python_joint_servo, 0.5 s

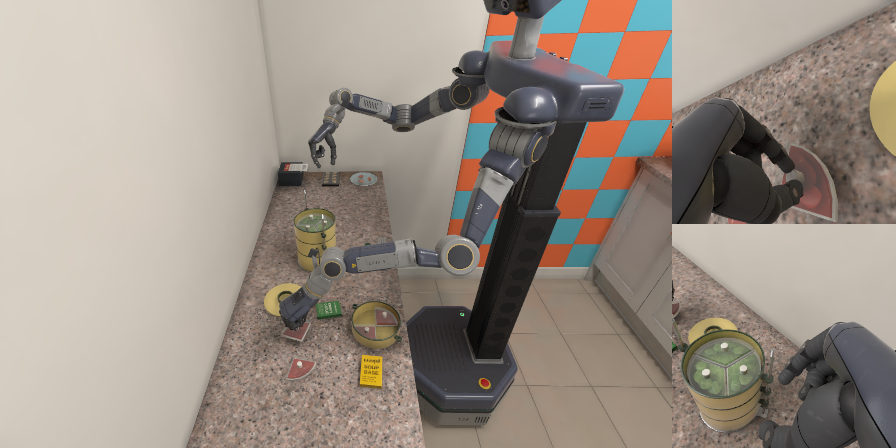R joints 42 61 -59 81 78 -73 9, 564 -119 321, -20 42 -88, 90 44 0, 22, tips 15 21 124, 15 72 125, 7 43 74, -10 40 66, -21 39 60. L joints 40 43 -54 50 18 -46 27, 631 368 60, 0 0 -100, -94 -35 0, 1, tips 15 -36 124, 16 -59 125, 7 -45 63, -10 -43 56, -22 -42 51. Torso joints 710. Base. Camera 474 1012 872, 4 -81 -58, -100 -3 -3
right.servo_j([0.732, 1.068, -1.037, 1.415, 1.368, -1.268, 0.150])
right.gripper.move(0.022)
right.move_thumb(0.015, 0.021, 0.124)
right.move_index(0.015, 0.072, 0.125)
right.move_middle(0.007, 0.043, 0.074)
right.move_ring(-0.010, 0.040, 0.066)
right.move_little(-0.021, 0.039, 0.060)
left.servo_j([0.701, 0.742, -0.938, 0.880, 0.308, -0.809, 0.464])
left.gripper.move(0.001)
left.move_thumb(0.015, -0.036, 0.124)
left.move_index(0.016, -0.059, 0.125)
left.move_middle(0.007, -0.045, 0.063)
left.move_ring(-0.010, -0.043, 0.056)
left.move_little(-0.022, -0.042, 0.051)
torso.move(0.710)
base.move(0.000, 0.000, 0.000)

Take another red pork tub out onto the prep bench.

right.servo_j([0.731, 1.069, -1.037, 1.413, 1.368, -1.268, 0.149])
right.move_middle(0.006, 0.043, 0.073)
right.move_little(-0.021, 0.039, 0.059)
left.servo_j([0.675, 0.731, -0.933, 0.813, 0.295, -0.742, 0.472])
left.gripper.move(0.000)
left.move_thumb(0.017, -0.048, 0.120)
left.move_index(0.018, -0.046, 0.120)
left.move_middle(0.007, -0.044, 0.064)
left.move_ring(-0.010, -0.043, 0.055)
left.move_little(-0.021, -0.042, 0.051)
